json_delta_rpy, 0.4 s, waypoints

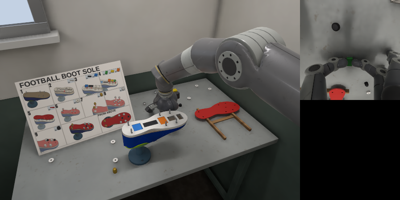R 738 297 9, 11 -9 -99, 88 47 6, 9, tips 0 -18 158, 30 109 169, 0 14 160, -30 109 169. Base. Camera 27 379 656, 81 0 -59, -1 -100 -2

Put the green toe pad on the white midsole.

{"arm": {"position": {"x": -1.2, "y": -1.3, "z": 3.9}, "rotation": {"roll": -0.3, "pitch": 0.4, "yaw": 0.0}, "grip": 0.00, "thumb": {"thumb_x": 0.0, "thumb_y": 3.3, "thumb_z": -1.9}, "index": {"index_x": 0.0, "index_y": -8.0, "index_z": 5.0}, "middle": {"middle_x": 0.0, "middle_y": -5.7, "middle_z": -2.4}, "ring": {"ring_x": 0.0, "ring_y": -7.0, "ring_z": 4.0}}}
